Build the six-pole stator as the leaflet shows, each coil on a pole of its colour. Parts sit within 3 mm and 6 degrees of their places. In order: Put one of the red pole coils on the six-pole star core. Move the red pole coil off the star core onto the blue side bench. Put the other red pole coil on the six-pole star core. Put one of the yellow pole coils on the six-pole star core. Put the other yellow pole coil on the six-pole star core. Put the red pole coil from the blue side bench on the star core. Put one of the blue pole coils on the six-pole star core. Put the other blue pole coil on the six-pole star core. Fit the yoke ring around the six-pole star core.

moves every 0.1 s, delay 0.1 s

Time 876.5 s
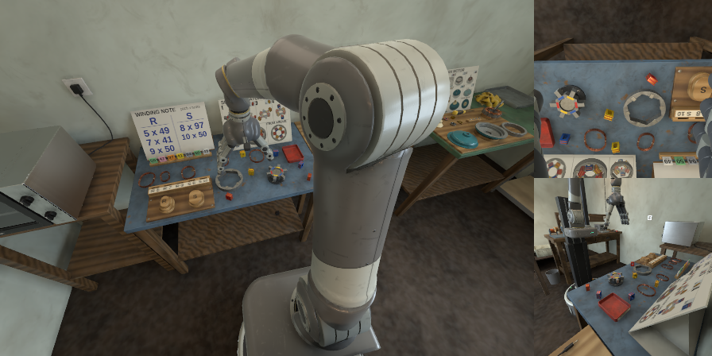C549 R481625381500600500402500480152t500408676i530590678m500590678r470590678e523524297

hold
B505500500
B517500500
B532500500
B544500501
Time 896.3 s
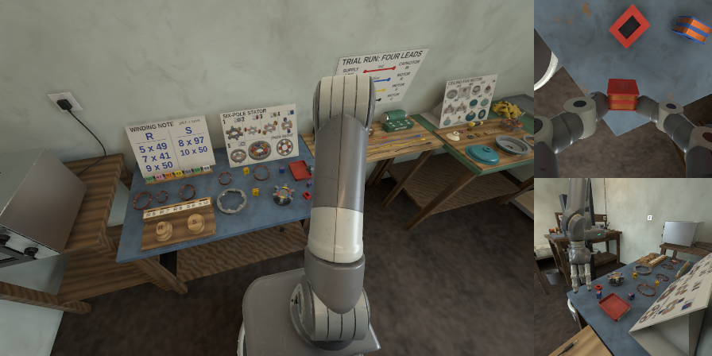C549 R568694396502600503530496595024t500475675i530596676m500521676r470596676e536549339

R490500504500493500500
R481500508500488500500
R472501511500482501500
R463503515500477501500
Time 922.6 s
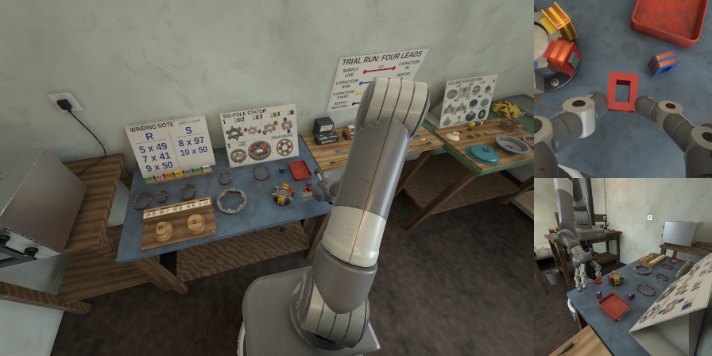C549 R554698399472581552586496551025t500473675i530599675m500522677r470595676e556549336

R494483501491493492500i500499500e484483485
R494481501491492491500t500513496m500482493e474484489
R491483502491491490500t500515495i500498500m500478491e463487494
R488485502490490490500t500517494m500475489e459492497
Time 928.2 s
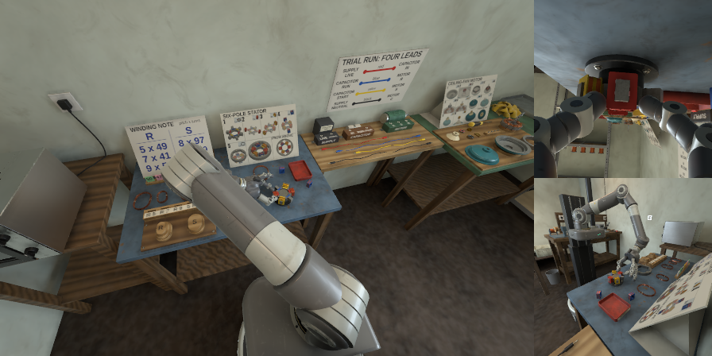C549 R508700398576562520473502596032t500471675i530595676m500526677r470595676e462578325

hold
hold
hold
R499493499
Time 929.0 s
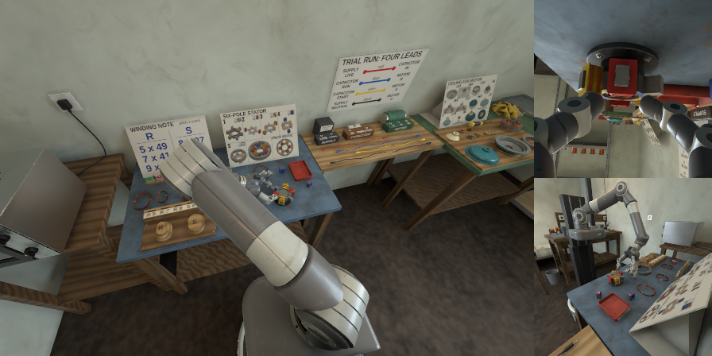C549 R509694398574564520474500597035t500469676i530599674m500527678r470598674e466571323

R534494513507512518500t500499500i500518488m500503500r500516490
R545498518508516523500i500514490r500514490e548471521
R550499521509519526500t500498500i500509493m500503501r500511491e553475523
R549498520507520526500t500498500i500505496r500508493e555479523
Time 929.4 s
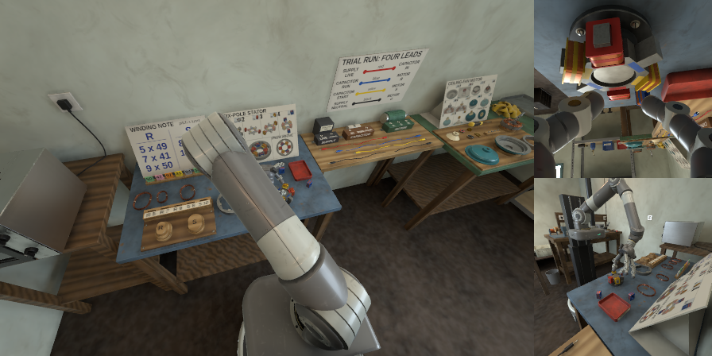C549 R522691403560578516492486599037t500469676i530619662m500529678r470616664e479561329

R546497519506520524500t500498500i500502498e557484522
R544497519504520523500i500503497m500501500r500503498e560489521
R543497519502521523500e559495521
R540497518501520522500t500499500i500503497m500501500e557500519
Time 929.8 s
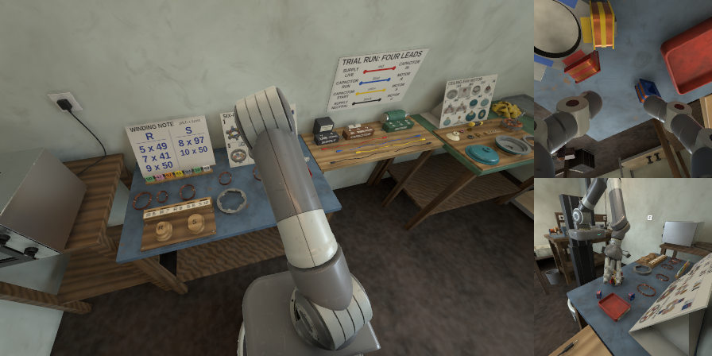C549 R542691411533594509529481594041t500467676i530622659m500531678r470624657e503555339

R535499516500518519500
R528502512499514515500i500504496
R518505507499509510500
R508506503500505506500
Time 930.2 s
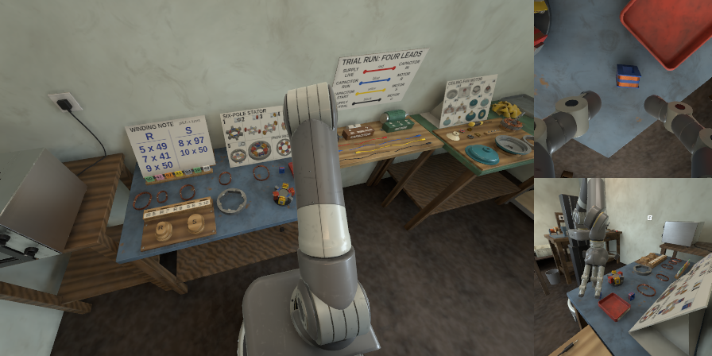C549 R557691418508600503557493582043t500466676i530622659m500532678r470625657e525557347

hold
R500500500i500503497
hold
Ri500504496
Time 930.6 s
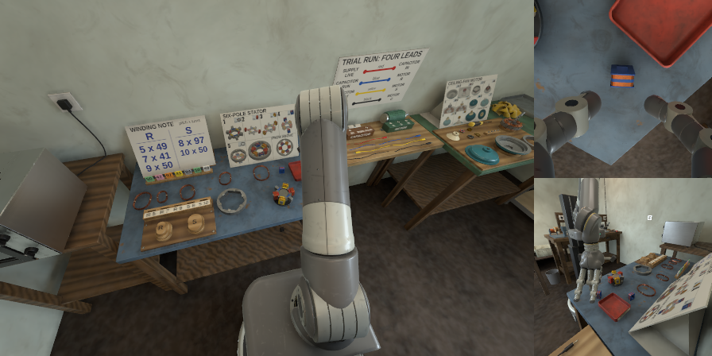C549 R559693419503600503561496579043t500466676i530622660m500532678r470625657e529559348

R500503500
R500508501
R500515502500501500500
R499522503
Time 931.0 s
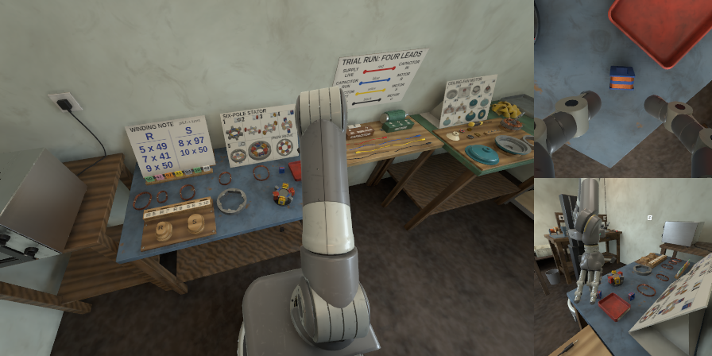C549 R559695419503600503561496579043t500466676i530622660m500532678r470625657e529560349

R499524502500501500500t500502499i500503497m500497499
R499518500t500505499i500501499m500492498r500497502
R500510500t500507500i500503497m500493500r500499500
R500504500t500502500m500497500
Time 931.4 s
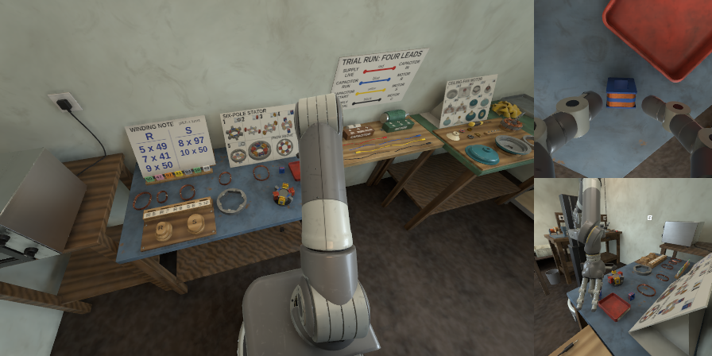C549 R559704419503600502562497578036t500468675i530620661m500527677r470623658e530565353

R500502500t500510498i500502499m500486496r500497502
Rt500504500i500504496m500496500r500502499
Rt500500501i500504496m500502501
Rt500507498i500500499m500490497r500499501
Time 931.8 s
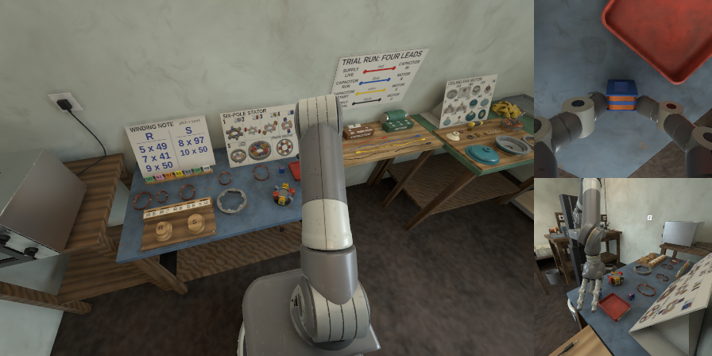C549 R559705420503600503562496578028t500472676i530623658m500523678r470625657e530566353

Rt500516494i500493506m500475490r500494505
R500498500t500522491m500466484r500493506
R501493500i500492506m500468485r500492506
R501485500t500523491i500492506m500467485r500492506
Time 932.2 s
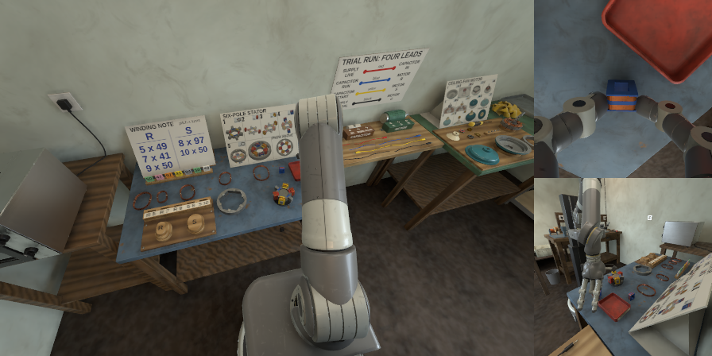C549 R559704419503600503562496578024t500474675i530617663m500521677r470619662e530566353

R500477500i500492505r500492506
R500476500i500492505r500492505
R500482500i500492505r500492505
R501490499i500492505r500492505
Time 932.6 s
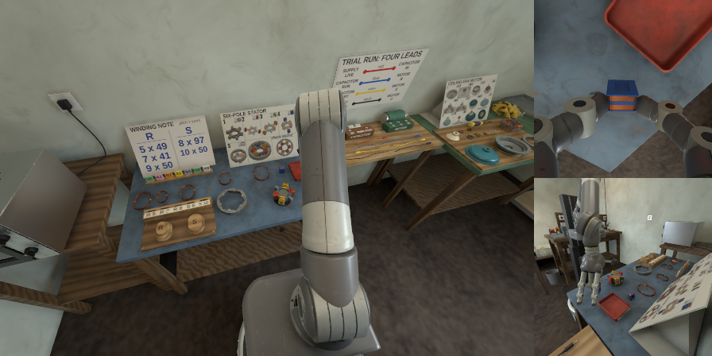C549 R559695420503600503562496578023t500474675i530608669m500521677r470609669e529561350

Ri500492505r500492505
Ri500492504r500492504
R500500500
hold
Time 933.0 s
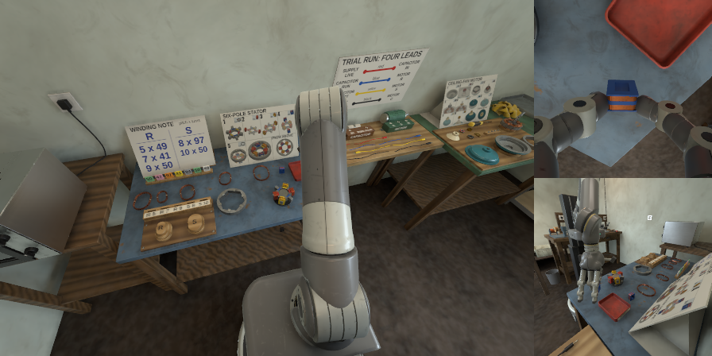C549 R559693419503600503562496578023t500474675i530598675m500521677r470599675e529559349

R499500498i500497501r500497501
R496501494
R491501486500501500500
R484501476500503500500
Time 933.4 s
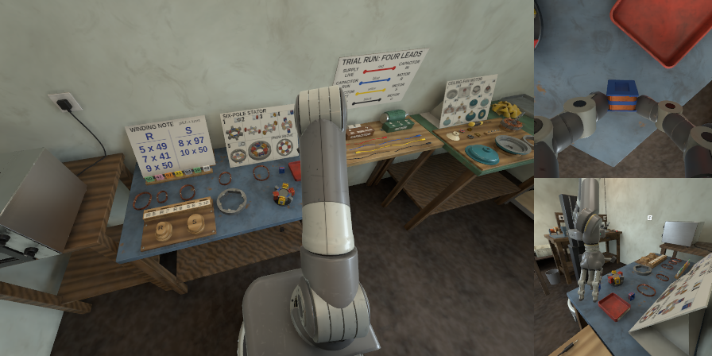C549 R558694417503600503563496578023t500474675i530595676m500521677r470596676e529559348

R478501468500503500500
R475503462500503500500
R473504459500504500500
R474503459500504500500
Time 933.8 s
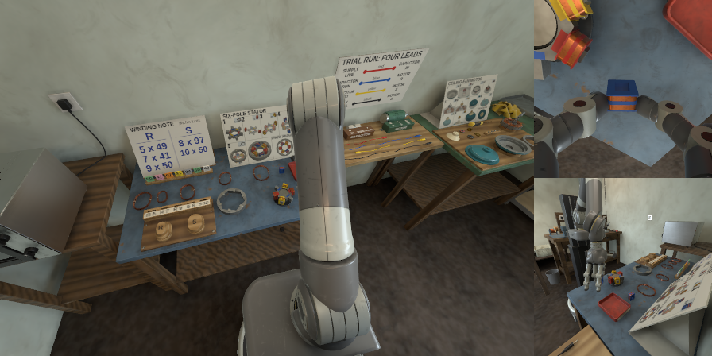C549 R548695402503600503566496575023t500474675i530594676m500521677r470595676e524552342

R475503463500504500500
R478506470500503500500
R483510479499502501500
R489511491
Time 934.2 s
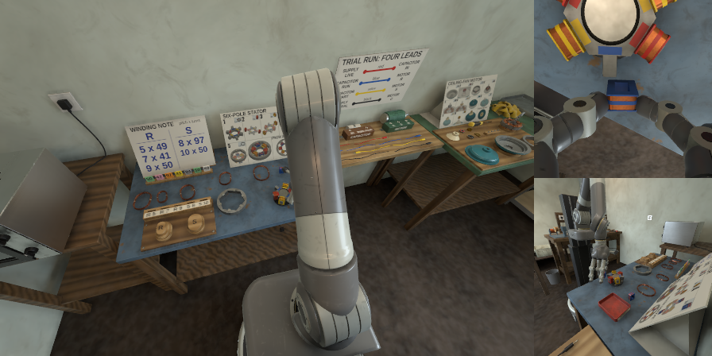C549 R537698387503600504571495571023t500474675i530594676m500521677r470595676e518545335

R494509499499501500500
hold
hold
hold
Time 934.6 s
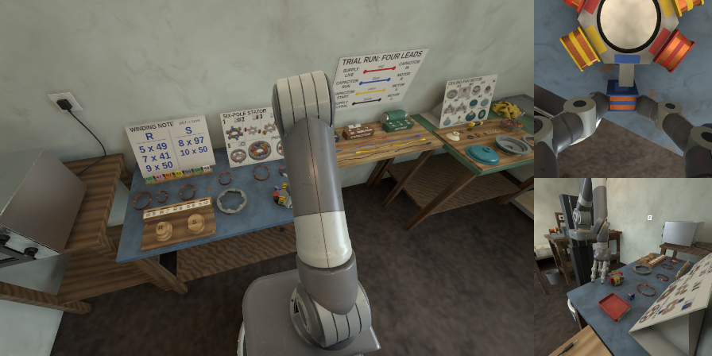C549 R535700386503600503571496570023t500474675i530594676m500521677r470595676e516547336

hold
R501499502501499501500
R501498503
R500498503501499500500
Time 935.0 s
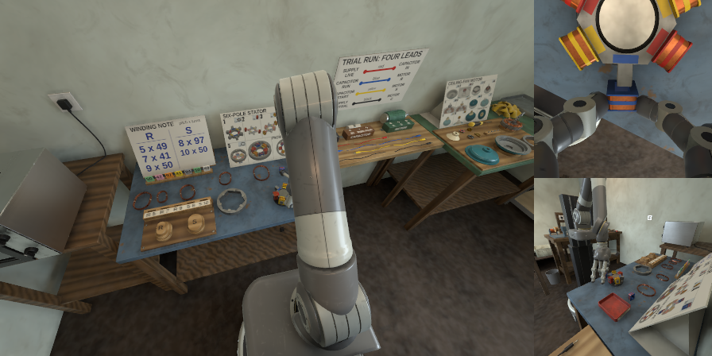C549 R535700387502600503571496571023t500474675i530594676m500521677r470595676e517547336

hold
R498500502
R497500503
R496499504
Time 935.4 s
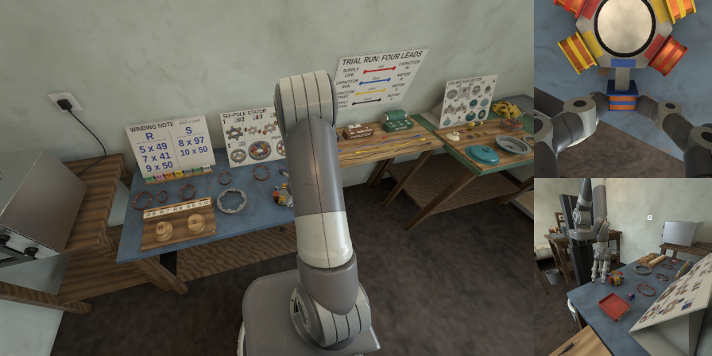C549 R534700388502600504570495571023t500474675i530594676m500521677r470595676e517547336

R496499504
R497499503
R499500501
hold
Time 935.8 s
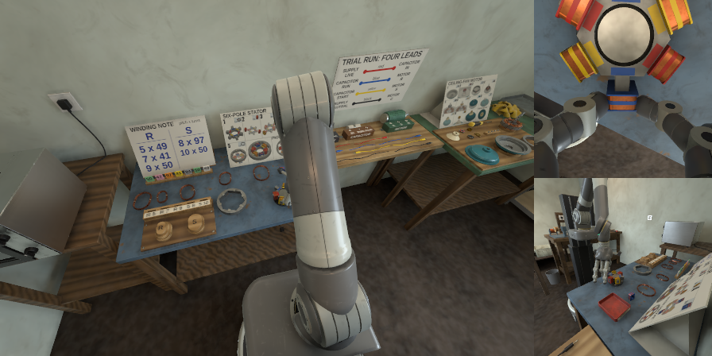C549 R533700389502600504570495571023t500474675i530594676m500521677r470595676e516547336

hold
R498500502
R495500505
R495500506
R495500506
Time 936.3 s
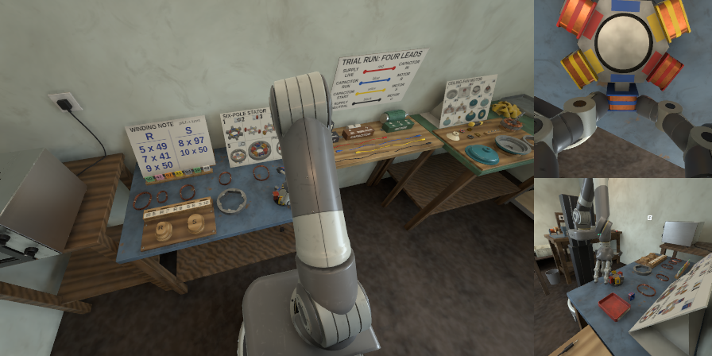C549 R532700391502600504570495571023t500474675i530594676m500521677r470595676e515548336

R496499504
R497499503t500517494m500474489
Rt500506498m500491497
Rt500499500m500501500
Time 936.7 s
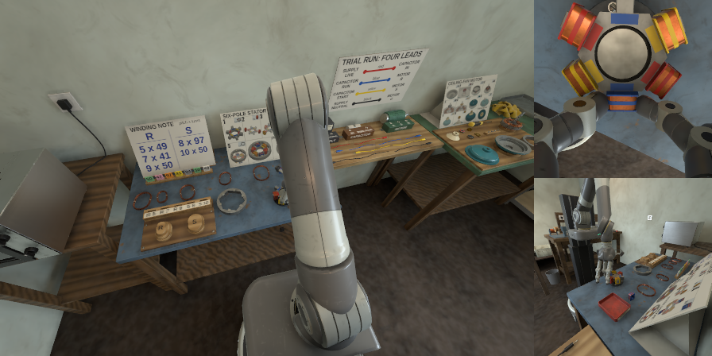C549 R531699392503600504570495571024t500474675i530594676m500521677r470595676e514548337

Rt500498500m500502500
Rt500497500m500502500
Rt500498500
hold
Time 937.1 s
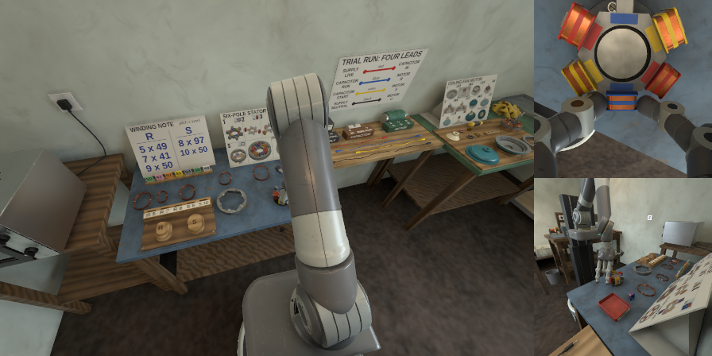C549 R531699392502600504570495571029t500472675i530594676m500524677r470595676e514548337

Rt500499500
hold
R499497500
R499491500t500499500
R499485501500501500500
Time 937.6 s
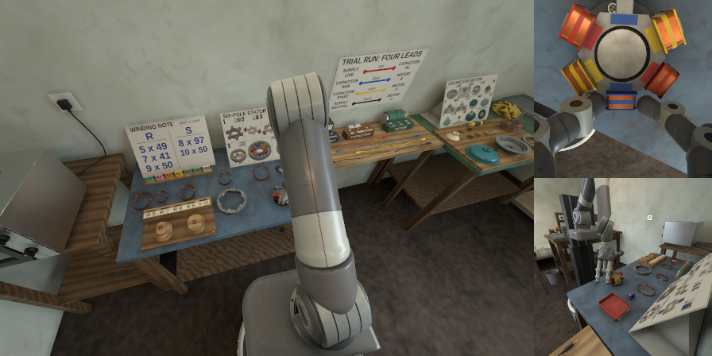C549 R530698392502600504570495571030t500471675i530594676m500524677r470595676e514548336

R499480504500503500500t500499500
R498483513500506500500i500513494m500503500r500512494
R497491526499510500500i500520489m500504500r500517491
R495498538499514499500t500498501i500523486m500505501r500517490
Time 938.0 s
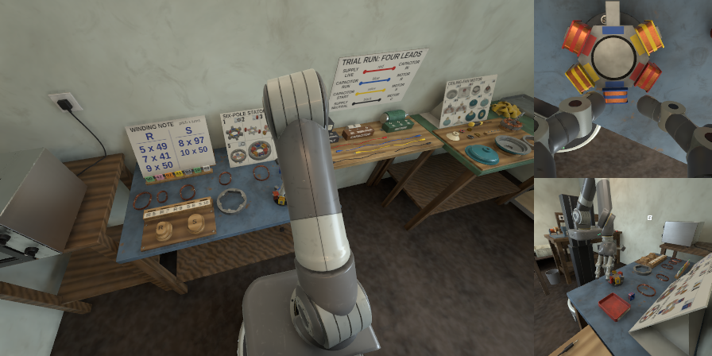C549 R530691397502600504575495566032t500470675i530601674m500525677r470601673e512545333

R492500546499517499500r500516489
R491501549500518499500t500497501i500511491m500503501r500513490
R492502550500518499500t500498500i500507494m500502500r500510492
R493501550501518499500t500498500m500503500
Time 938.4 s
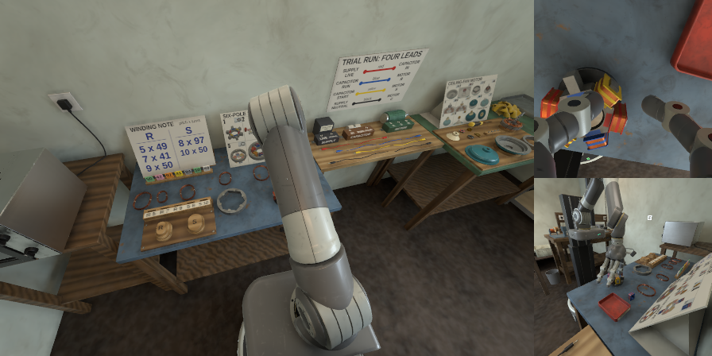C549 R526691417505600502590495544038t500468676i530620661m500529678r470620661e506556342

R494500549501518499500t500498500m500502500r500503497
R494500546501517500500t500498500i500501499m500502500
R495502542501515500500
R496504531501511500500
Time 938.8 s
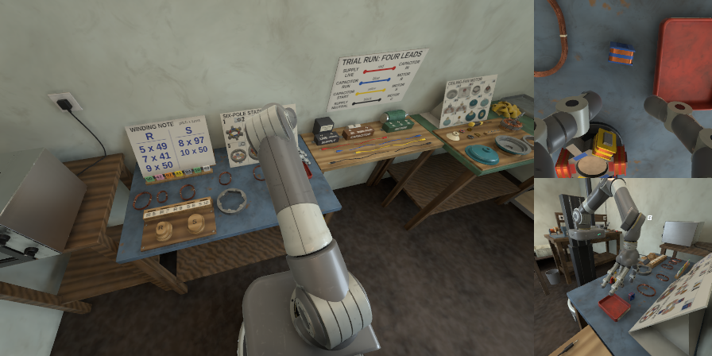C549 R524691438506600500598494518042t500466676i530624657m500532678r470624657e503573352

R496506518501507500500
R498505508502503500500
hold
R500499500501500500500
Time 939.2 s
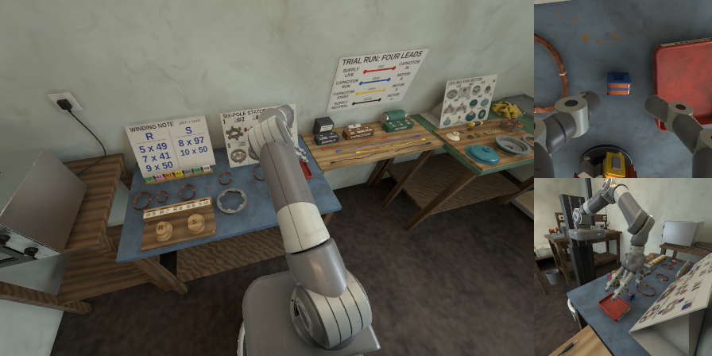C549 R522694445507600500599493508043t500466676i530624657m500532678r470624657e503584357

hold
hold
R500505501
R500511501
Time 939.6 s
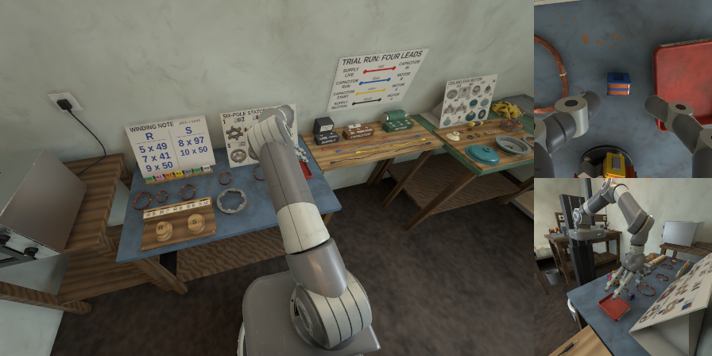C549 R522693446507600500599493508043t500466676i530624657m500532678r470624657e503583357

R500520500500501500500
R499525500t500501500m500499500
R499520500t500504499i500498501m500493498r500498502
R500512500t500504500i500501500m500496500r500501500
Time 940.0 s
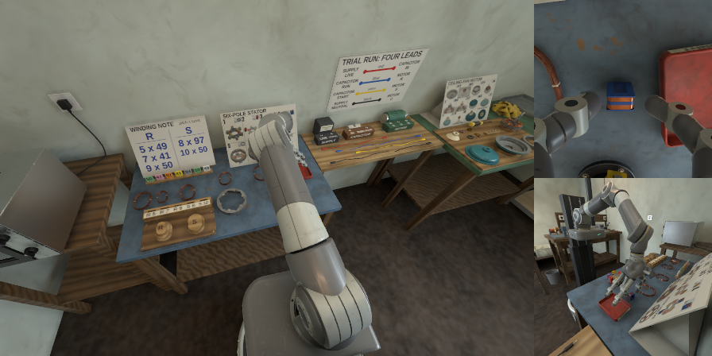C549 R522702446507600500599493507043t500466676i530624657m500532678r470624657e503588358

R500505500t500511500m500490500
Rt500506499i500499501m500492498r500498501
Rt500502500i500501500m500498500r500499500
Rt500502499m500497499
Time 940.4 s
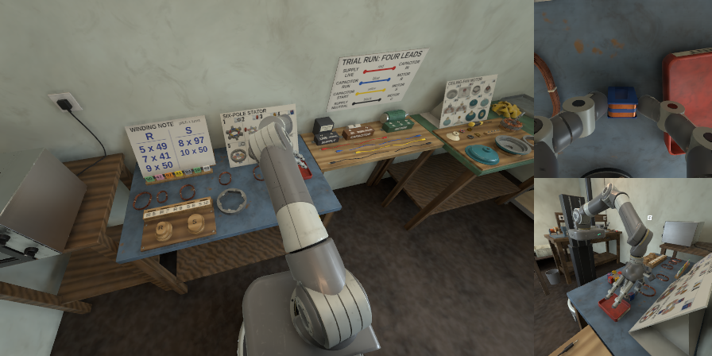C549 R522705446507600500599493508028t500473676i530624658m500524677r470623658e503590359

Rt500512496i500496503m500484495r500498502
Rt500520493i500493506m500471488r500496503
Rt500524491i500493506m500466485r500493505
R500495500i500492506m500467485r500492506
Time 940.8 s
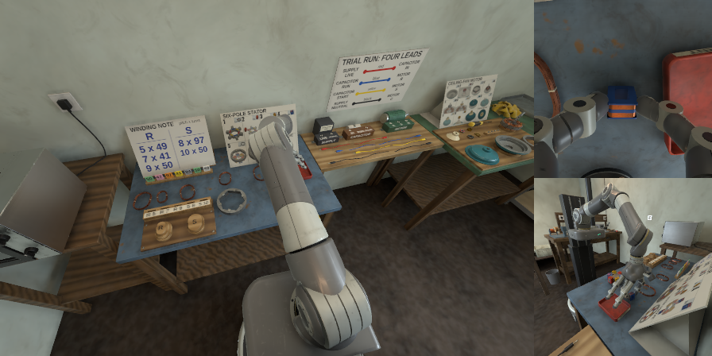C549 R522705446507600500599493508024t500475675i530619662m500522677r470619661e503590359

R500489500i500492506r500492505
R500480500i500492506r500493505
R500475499i500492505r500493505
R500479499i500492505r500495504
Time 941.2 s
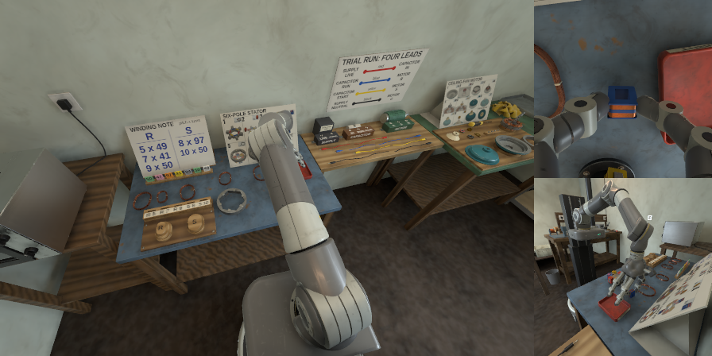C549 R522697446507600501599493507023t500475675i530610669m500522677r470611667e503585357

R500487500i500492505r500494504
R501494501i500492505r500493504
Rr500492504
hold
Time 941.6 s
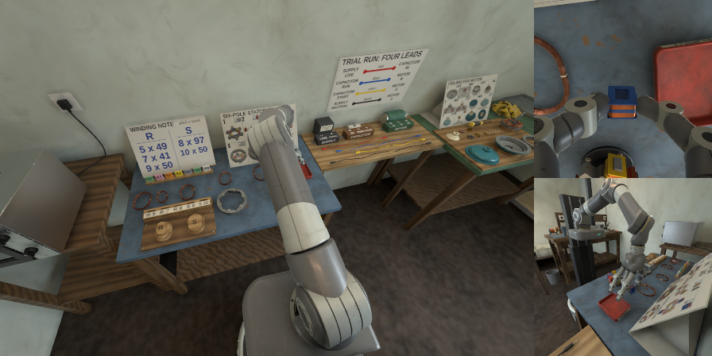C549 R522693446507600500599493508023t500475675i530601674m500522677r470604671e503583357

Ri500499500r500495503
R499500499
R498500496500497500500r500496502
R495500492499494500500i500498501r500496502
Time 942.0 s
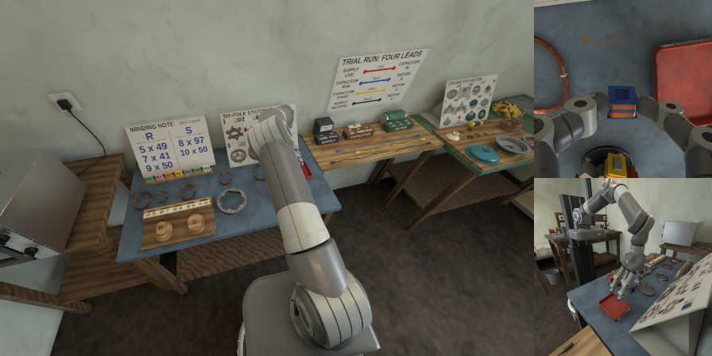C549 R522693445507600500599493509023t500475675i530599675m500522677r470598674e503583356

R491500484499490500500
R488502476499484499500
R484501467499479499500
R481501462498475500500
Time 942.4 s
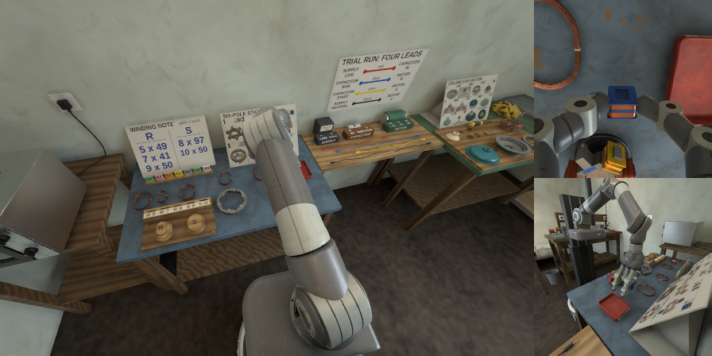C549 R516694435507600501594493533023t500475675i530597676m500522677r470595676e499574351

R480501460498474500500e490473479
R482502460498475499500
R486506465498479499500
R491509473498484499500
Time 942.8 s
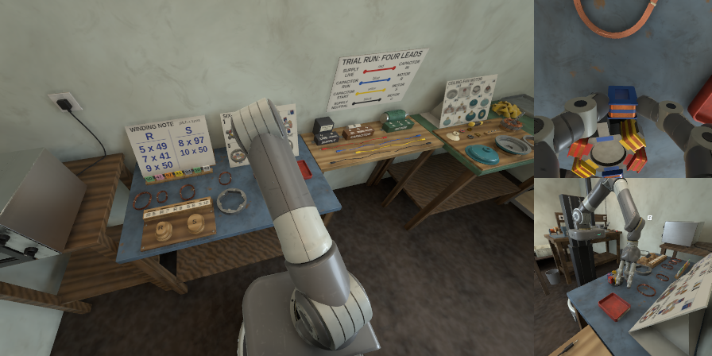C549 R509695420507600502578493563023t500475675i530597676m500522677r470595676e496564344

R498511484498491500500
R500509492499497500500
R502506497499499500500
hold
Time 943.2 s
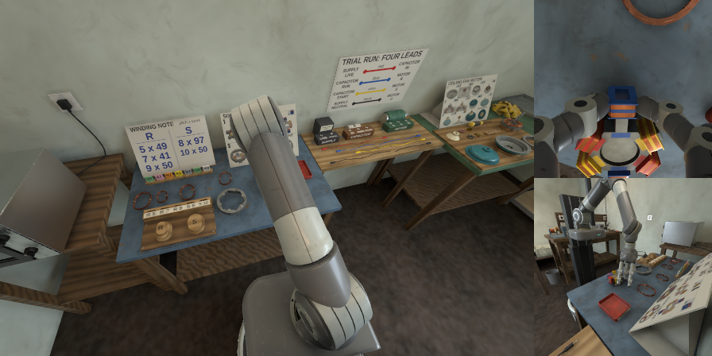C549 R508699413508600501569494572023t500475675i530597676m500522677r470595676e496562341

hold
R500499500
hold
R501500500500501500500
R503501499501501500500
R504501498
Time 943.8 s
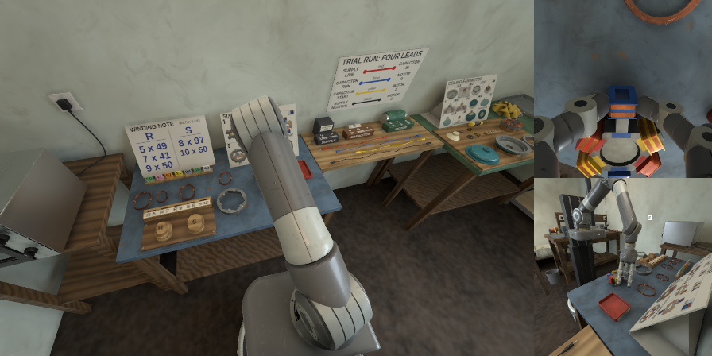C549 R508699413508600500570494572023t500475675i530597676m500522677r470595676e496562342

R503500497
R504499496
R505499496
R503500497
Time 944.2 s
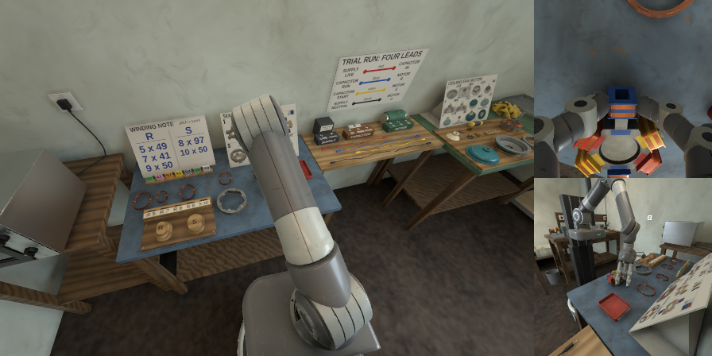C549 R510699412508600501570494571023t500475675i530597676m500522677r470595676e497561341

R501500499
hold
hold
R503500497
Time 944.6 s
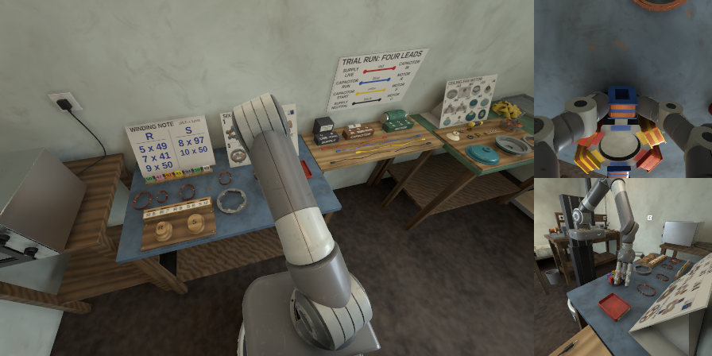C549 R511699411508600501570494571023t500475675i530597676m500522677r470595676e497560341

R505501495
R505501494
R504501495
R503501496
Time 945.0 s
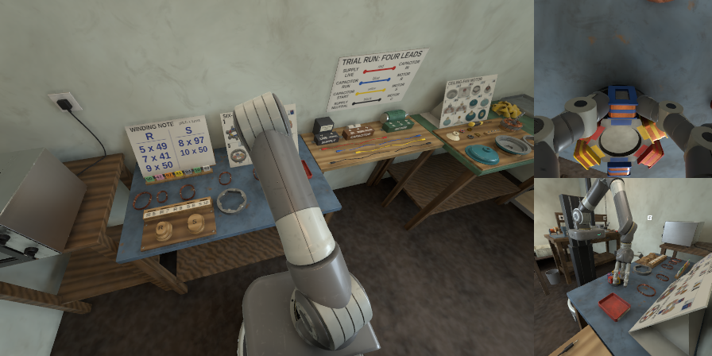C549 R512699410508600501570494571023t500475675i530597676m500522677r470595676e498559341

R503501498t500517494i500499500m500474490
R502500499t500506498m500491497
Rt500499500i500501500m500501500
Rt500498500i500501500m500502500
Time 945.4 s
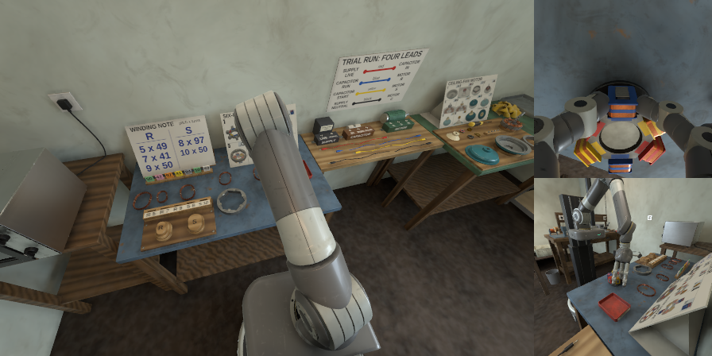C549 R513699409508600501570494571024t500475675i530596676m500522677r470595676e499559340

Rt500497500m500502500
Rm500502500
hold
R501499499t500498500
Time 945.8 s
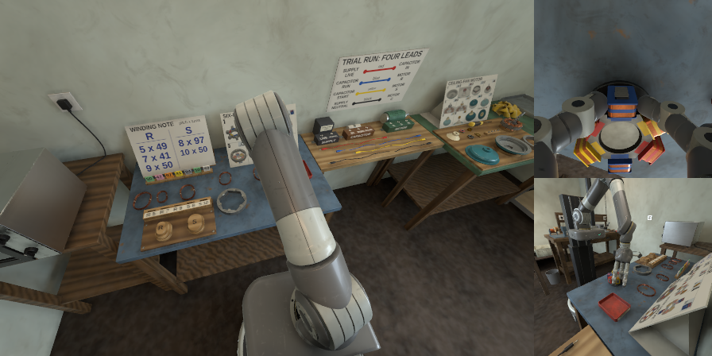C549 R513699409508600501570494571028t500473675i530597676m500524677r470595676e499559340

R501493499m500502500
R501487499t500495500i500501499m500506500r500502499
R495482498500499500500t500493500i500514492m500506500r500514493
R487481497500498500500t500494501i500516490m500505501r500517491
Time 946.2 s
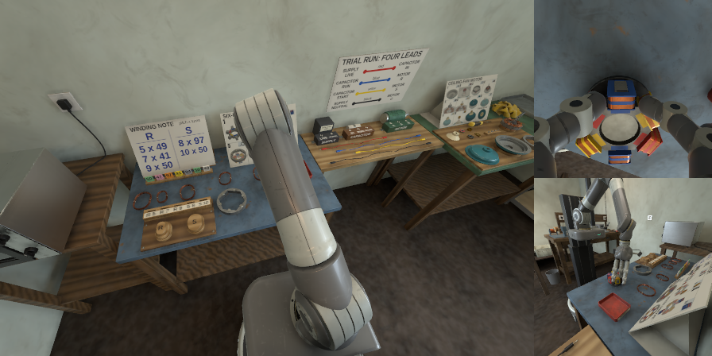C549 R512694408508600501569494572036t500469675i530600674m500529677r470598674e498556338

R473488493499497501500t500488501i500516490m500511501r500520488
R461496491499495501500t500495501i500514490m500506501r500517488
R455500489499494501500t500489500i500512491m500512500r500512491
R453500488499493502500t500497500i500509493m500503500r500508494
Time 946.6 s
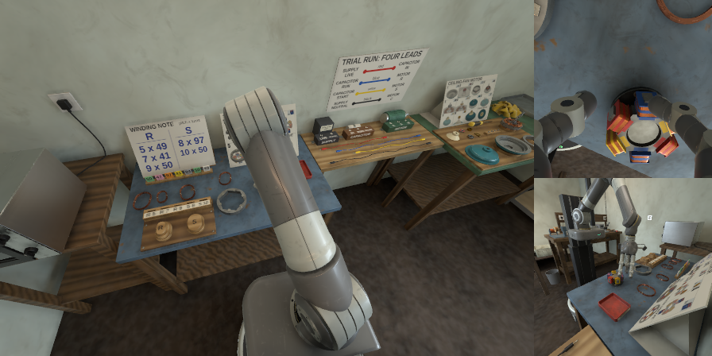C549 R497691404506600501564495576053t500461676i530620661m500537678r470621660e493554333

R453500488500493502500t500490500m500510500
R453500488500493502500t500496500i500502498m500503500
R452500489500493502500t500489500i500502498m500511500r500501499
R452501489500494502500t500497500m500503500
